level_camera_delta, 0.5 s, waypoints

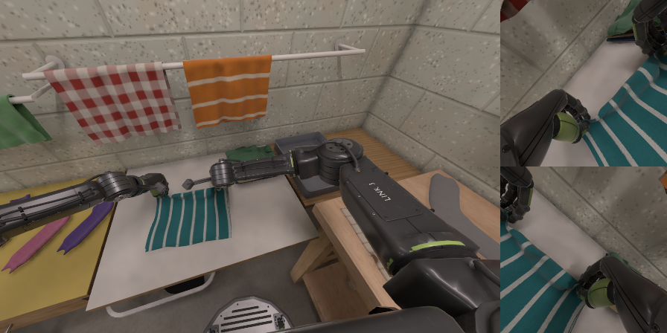R -126 543 420, -1 100 4, -33 -4 94, 0, tips 16 43 123, 21 58 125, 4 55 126, -12 55 120, -27 52 109. L -335 541 384, -1 100 4, -3 4 -100, 0, tips 15 -43 122, 22 -56 125, 4 -55 124, -13 -52 121, -28 -54 110. Base. Head -8 45. Camera 588, 0 71 71, 100 0 0

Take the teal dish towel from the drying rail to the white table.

R496519521501500501501t501512495i499491497m500494498r500500500l500500500 L496519522502500500500t501491496i499507497m500501499r500499500l500500500 B500500500 E499500
